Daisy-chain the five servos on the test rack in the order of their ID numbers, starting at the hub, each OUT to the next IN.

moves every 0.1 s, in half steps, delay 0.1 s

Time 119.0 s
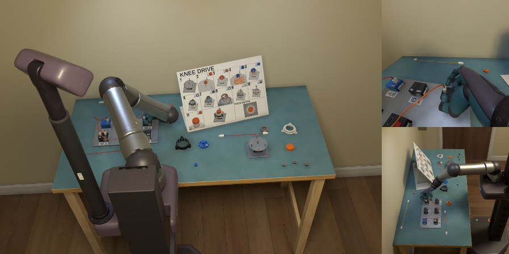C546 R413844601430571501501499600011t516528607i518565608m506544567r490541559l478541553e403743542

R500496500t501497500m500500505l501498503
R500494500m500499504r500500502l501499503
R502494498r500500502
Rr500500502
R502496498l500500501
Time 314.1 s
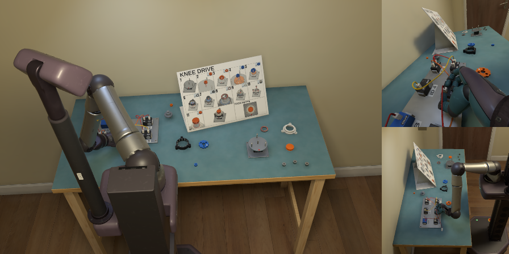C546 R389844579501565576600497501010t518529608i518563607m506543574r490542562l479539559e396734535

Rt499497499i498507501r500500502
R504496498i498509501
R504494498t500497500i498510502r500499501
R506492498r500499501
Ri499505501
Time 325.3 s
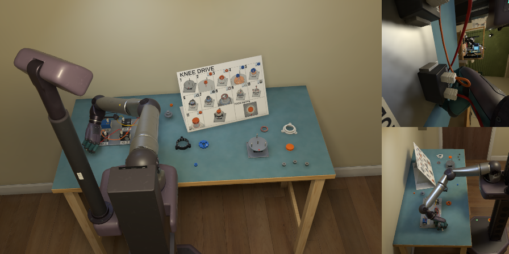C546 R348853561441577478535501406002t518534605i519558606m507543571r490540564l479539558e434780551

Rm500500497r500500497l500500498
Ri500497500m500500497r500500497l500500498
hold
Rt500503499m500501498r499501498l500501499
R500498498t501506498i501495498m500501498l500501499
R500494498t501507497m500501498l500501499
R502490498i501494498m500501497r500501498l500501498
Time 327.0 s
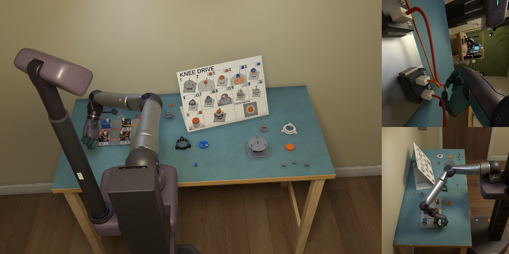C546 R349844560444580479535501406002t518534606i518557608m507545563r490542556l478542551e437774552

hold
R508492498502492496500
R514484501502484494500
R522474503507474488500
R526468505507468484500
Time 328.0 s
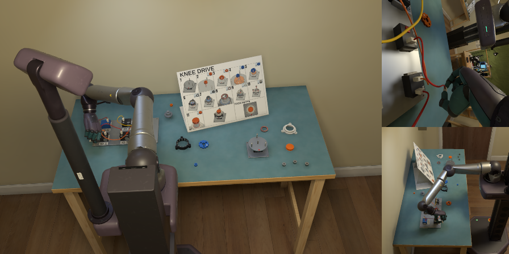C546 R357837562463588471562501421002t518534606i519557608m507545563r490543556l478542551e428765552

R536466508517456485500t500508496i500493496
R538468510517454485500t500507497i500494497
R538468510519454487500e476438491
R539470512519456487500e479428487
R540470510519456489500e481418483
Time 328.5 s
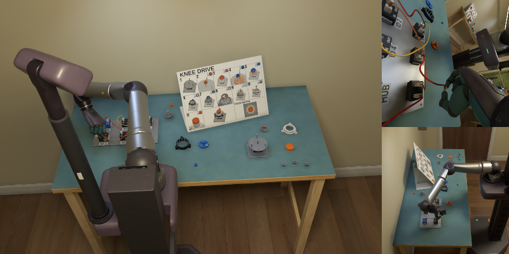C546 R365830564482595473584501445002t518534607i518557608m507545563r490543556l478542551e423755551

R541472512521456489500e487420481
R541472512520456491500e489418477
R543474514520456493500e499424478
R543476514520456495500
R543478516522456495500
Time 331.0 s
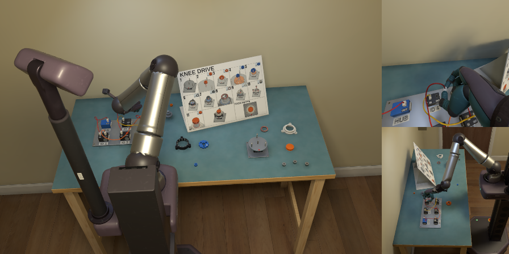C546 R398824597463590524551498586002t518534607i518557608m507545563r490543556l478542551e460715534

R513544519509456522500
R511546515509456522500
R509544512507458522500
R506540508505460522500
R504532504505462520500
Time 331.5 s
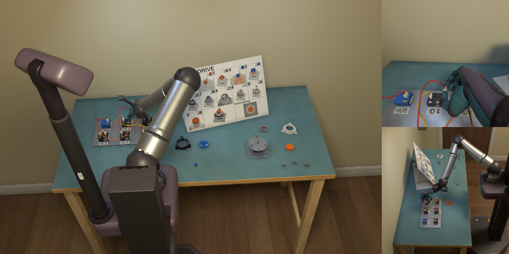C546 R399833601444582514522498598002t518534607i519557608m507545563r490543556l478542551e480732535

R502524502503468518500
R504516502503476514500t502515492i503486492
hold
R502504500
Rt501511494i502490494
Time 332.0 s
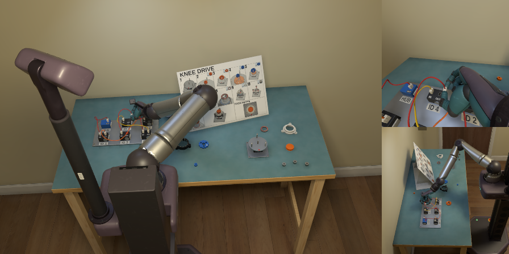C546 R399838601434575502500497600002t518534607i518557608m507545563r490543556l478542551e493749531

Rt500508496i501493496m500500499
hold
hold
R492500498
R484502497500504502500
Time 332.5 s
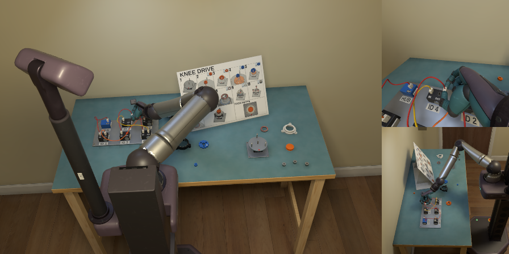C546 R399838601433574502500497600002t518534607i518557608m507545562r490543555l478542551e494750531

R476504497500506502500
R474506497500508502500
R476510497
R480512497502506502500t501509496i502492496m500500501
R486510497t501511495i502491495
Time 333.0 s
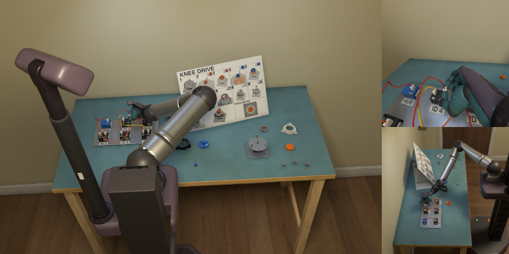C546 R395839601433574504504497600002t518534607i518557608m507545562r490543555l478542551e491751533

R492506500t501512494i502489494
Rt501511494i502490494
Rt500507496i501493496m500500499
R500500498
hold
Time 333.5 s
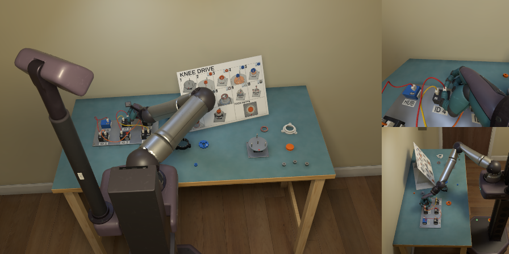C546 R393840601432573506505497600002t518535607i520557608m507545563r490543555l478542551e491754534

hold
hold
hold
R498500498
hold
hold
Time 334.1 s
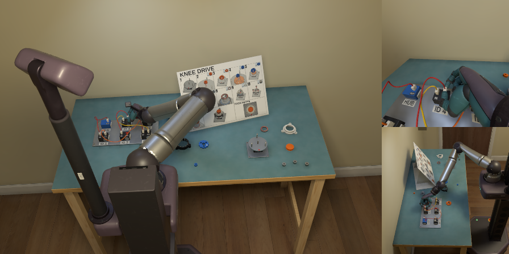C546 R393840601432573506505497600002t518534607i518557608m507545562r490543555l478542551e491754534

hold
R502500498500504500500
R502502498500508498500
R502504496500508498500
R500506498
R500506498
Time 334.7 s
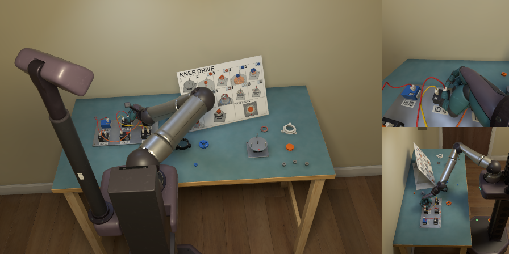C546 R393841601433574508509497600002t518534607i518557608m507545562r490543555l478542551e490754534

R500506498t501509496m500500501
Rt501510495i502491495
Rt501511494i502490494
Rt501513493i502489493
Rt501514493i502488493
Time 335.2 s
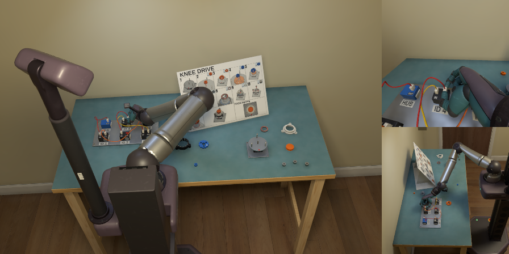C546 R393842601434574509509496600002t518534607i519557608m507545563r490543555l478542551e489754535

Rt502516492i503486492
hold
hold
hold
hold
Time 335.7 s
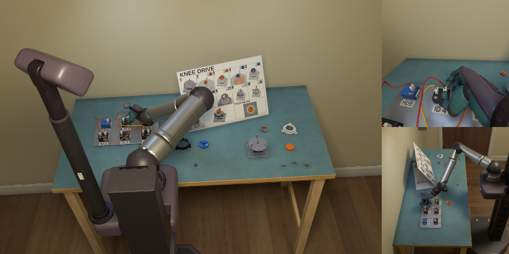C546 R393842601434575509509496600002t518535607i518557608m507545563r490543555l478542551e489754535

R500504498500498502500t502518489i504484490
R500506498500492502500t502520487i504482488
R500508498500480502500
R500508498500474502500
R500508498500484502500
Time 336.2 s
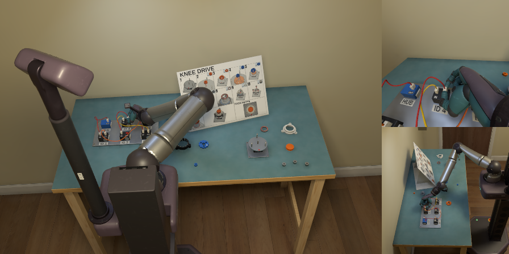C546 R393842601433574506505496600002t518535607i518557608m507545563r490543555l478542551e490754535

R500508496500504502500
R500508496500524502500
R498508496498530500500e494508506
R498508496498512500500e496508504
R498508496500484500500
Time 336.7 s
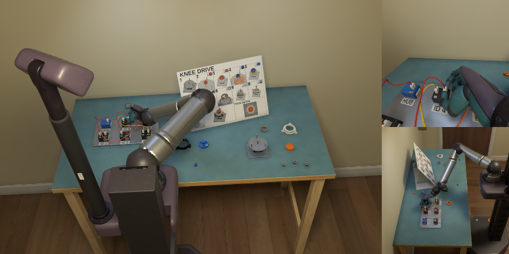C546 R393842601433574508508496600002t518535607i519557608m507545563r490543555l478542551e490756534

R500508498500464500500
R500508498500462502500
R500506498500484502500
R500506496500510502500
R500506494500518500500
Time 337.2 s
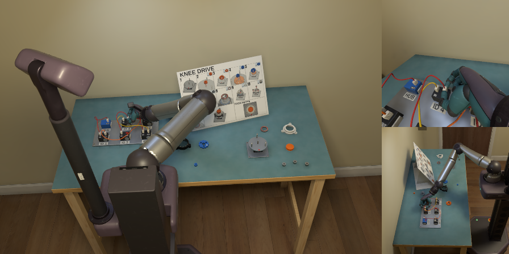C546 R393843601433574498493497600002t519535607i519557608m507545563r490543555l478542551e491757534

R500506496500514500500
hold
hold
hold
R500506496500514500500
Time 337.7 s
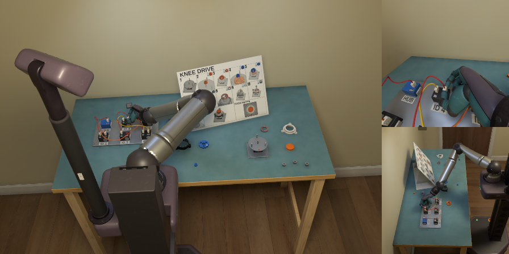C546 R393843601433574503501496600002t519535607i519557608m507545563r490543555l478542551e491757534

R500508494500524500500
R500508496500512500500
R500510496500488500500
R500510498498468500500
R502512498500464502500
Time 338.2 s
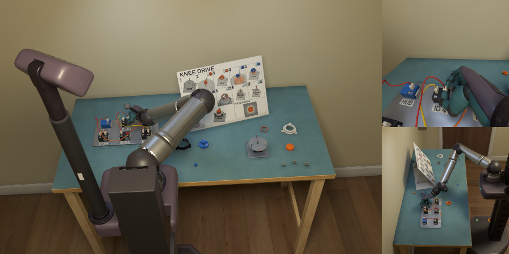C546 R393843601433574508508496600002t518535607i519557608m507545563r490543555l478542551e490756535

R502512496500484502500
R502514496500510502500
R500512494500526500500
R500512494500528500500
R500508494500512500500
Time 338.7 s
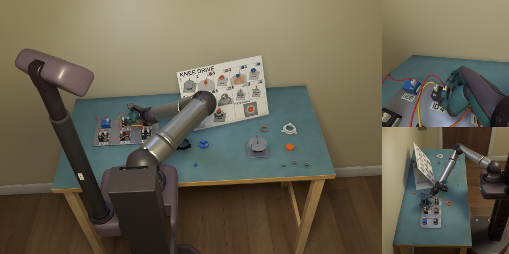C546 R394844601433574502499496600002t520535607i519557608m507545563r490543555l478542551e491758534

R500508496500496500500
R500508496498490500500
hold
hold
R500506496500498500500
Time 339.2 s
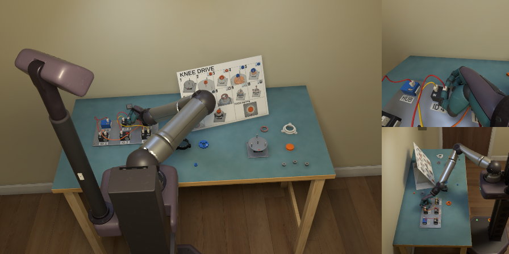C546 R394844601433574504502497600002t520535607i519557608m507545563r490543555l478542551e491757534

hold
hold
hold
R500502496
R500498496
Rt500514492i503487492m500499502r500499502l500499501
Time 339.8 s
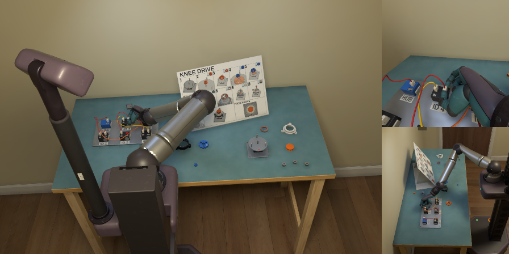C546 R394844601433574503501496600002t520535607i519557608m507545563r490543555l478542551e491757534

Rt499504497i501498497m500498507r500499504l501499503
R500498496t498496499i499506499m500500508r500498508l501497506
Rt498494500i499508500m500500509r500499505l501498507
R500498498t498493501i499508501l500499506
Rt499496501i499504501r500500502
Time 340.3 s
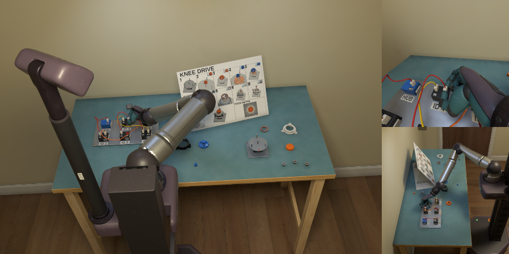C546 R394844601433574503501497600004t518534606i518560607m507544570r490541561l479540555e491757534

Rt500499500i500501500
Rt500497500i500503500r500500502
R500496498r500500502
R500494498t500497500
hold
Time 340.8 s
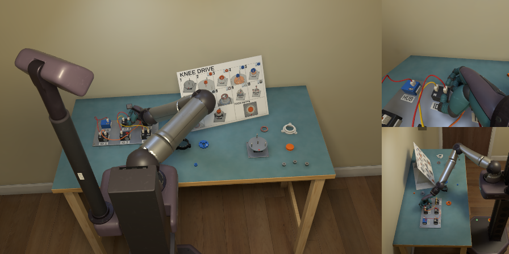C546 R393844601433574503501497600015t517526607i517568608m507544574r490541565l479539560e491757534

hold
hold
R496492500
R492484502
R488472505
R488462505
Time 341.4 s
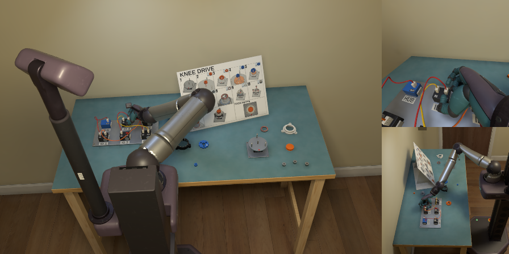C546 R393843601433574503501497600016t517525607i517569608m507544574r490541566l479539560e490755534

R490450503
R496436500
R502420496
R506404492
R511390485
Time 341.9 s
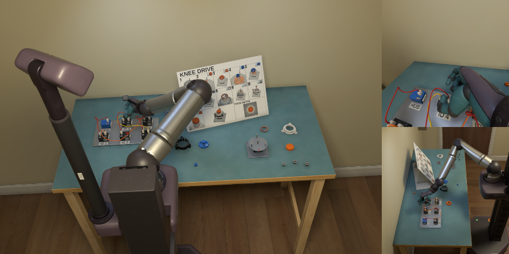C546 R391830602433574503501497600016t517525607i517569608m507544574r490541566l479539560e488744534

R513380473t499494501i499505500
R518382453t498490501i498511501
R523388437t498490501
R526402427t499494501i499506501
R524412429
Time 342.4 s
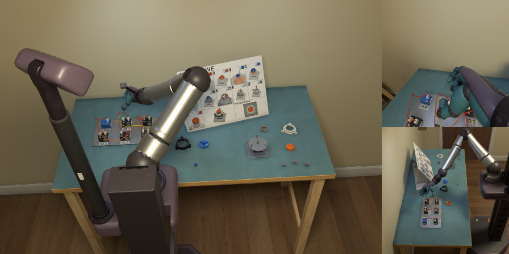C546 R395806594433574503501496600031t515516608i516579609m507544574r490541566l479539560e487720523

R519428439
R515440449
R512456463
R509468470
R505480480
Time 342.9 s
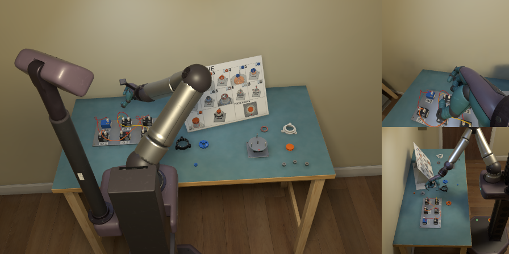C546 R399793583433574503501497600032t516515608i515579609m507544574r490541566l479539560e488705507

R503488488
hold
hold
hold
hold
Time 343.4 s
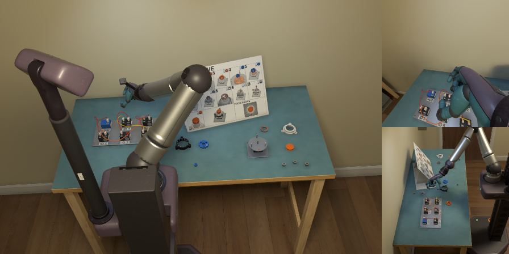C546 R399791581433574503501497600032t516515608i515579609m507544574r490541566l479539560e488703504

hold
hold
hold
hold
hold
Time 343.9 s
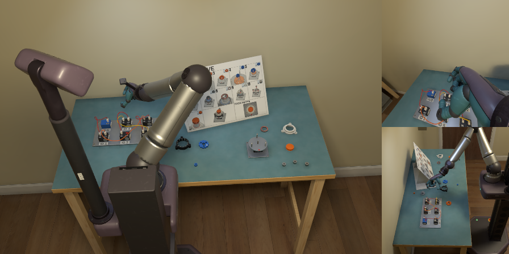C546 R399791581433574503501497600032t516515608i515579609m507544574r490541566l479539560e488703504

done
